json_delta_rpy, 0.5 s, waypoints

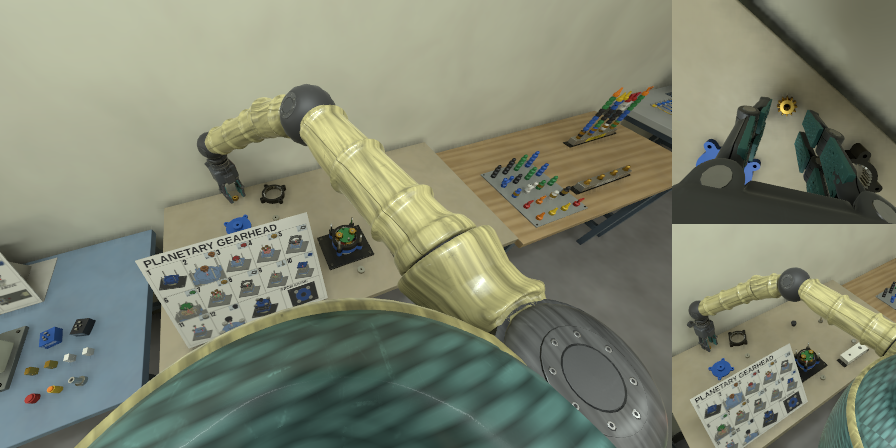R 925 99 46, 0 0 -100, 36 -93 0, 42. Base. Head -21 53. Camera 118 -27 790, 55 -22 -80, -37 -93 0

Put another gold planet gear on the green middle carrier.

{"arm": {"position": {"x": -1.5, "y": -0.2, "z": -23.5}, "rotation": {"roll": 0.0, "pitch": 0.0, "yaw": 0.5}}}
